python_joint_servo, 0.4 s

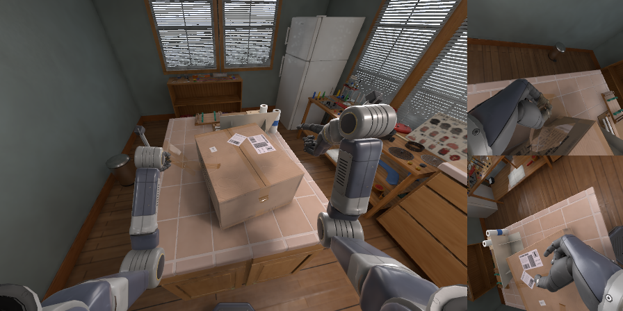R joints 18 54 -11 106 17 -116 138, 581 -239 1367, 84 44 -31, 0 -58 -82, 28, tips 15 17 124, 15 77 126, 6 43 74, -10 40 66, -21 39 59. L joints 12 34 -8 94 -11 -84 117, 639 300 1211, 82 -27 -50, 1 -87 50, 0, tips 16 -41 122, 22 -49 125, 4 -49 122, -12 -47 120, -28 -49 110. Torso joints 803. Base. Head 0 41. Camera 123 6 1671, 75 0 -66, 0 -100 0
right.servo_j([0.322, 0.950, -0.194, 1.852, 0.295, -2.019, 2.414])
right.gripper.move(0.028)
right.move_thumb(0.015, 0.017, 0.124)
right.move_index(0.015, 0.077, 0.126)
right.move_middle(0.006, 0.043, 0.074)
right.move_ring(-0.010, 0.040, 0.066)
right.move_little(-0.021, 0.039, 0.059)
left.servo_j([0.202, 0.602, -0.139, 1.633, -0.193, -1.473, 2.034])
left.gripper.move(0.000)
left.move_thumb(0.016, -0.041, 0.122)
left.move_index(0.022, -0.049, 0.125)
left.move_middle(0.004, -0.049, 0.122)
left.move_ring(-0.012, -0.047, 0.120)
left.move_little(-0.028, -0.049, 0.110)
torso.move(0.803)
base.move(0.000, 0.000, 0.000)
head.move(0.001, 0.721)

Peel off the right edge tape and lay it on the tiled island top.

right.servo_j([0.327, 0.948, -0.190, 1.857, 0.299, -2.022, 2.410])
right.gripper.move(0.029)
right.move_thumb(0.015, 0.016, 0.125)
left.servo_j([0.199, 0.599, -0.141, 1.642, -0.197, -1.478, 2.036])
left.move_thumb(0.017, -0.073, 0.105)
left.move_index(0.017, -0.018, 0.106)
left.move_middle(0.006, -0.036, 0.113)
left.move_ring(-0.012, -0.044, 0.118)
base.move(0.011, 0.020, -0.025)
head.move(0.001, 0.720)
